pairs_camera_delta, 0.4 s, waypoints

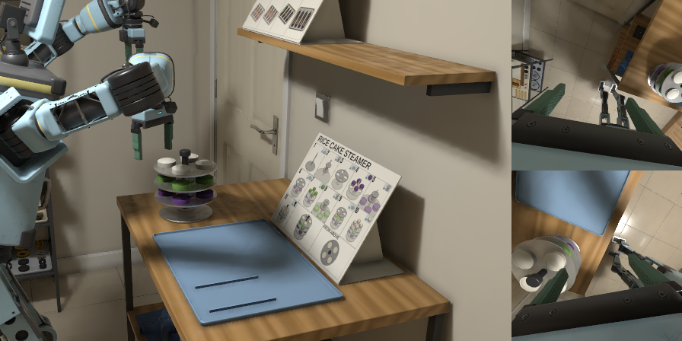R -277 -56 1644, -2 95 32, -54 26 -80, 110. L -417 -367 2079, -2 95 32, 48 29 -83, 110. Base. Camera 725, 2 -95 -32

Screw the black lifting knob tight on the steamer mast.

R: position x=+0 y=+2 z=+0 rotation rx=-0.2 ry=-0.3 rz=-0.2 | L: position x=+0 y=+0 z=+0 | base forward=+0 left=+0 turn_left=+0.0
